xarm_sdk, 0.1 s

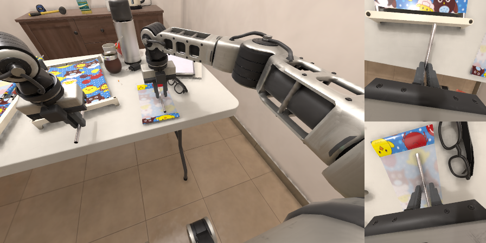R 596 -105 27, 7 -1 -100, -3 -100 0, 21. L 482 160 66, 24 0 -97, -1 -100 0, 8. Camera 116 -26 365, 66 -23 -72, -33 -94 0
right.set_servo_cartesian([596.1, -105.1, 27.3, 179.8, -4.3, -1.8])
right.set_gripper_position(163)
left.set_servo_cartesian([482.3, 159.8, 66.0, -179.9, -14.1, -0.6])
left.set_gripper_position(63)

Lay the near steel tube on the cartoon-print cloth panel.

right.set_servo_cartesian([593.2, -109.0, 52.1, 179.8, -4.2, -1.8])
left.set_servo_cartesian([482.2, 159.9, 66.1, -179.9, -14.1, -0.6])
left.set_gripper_position(52)
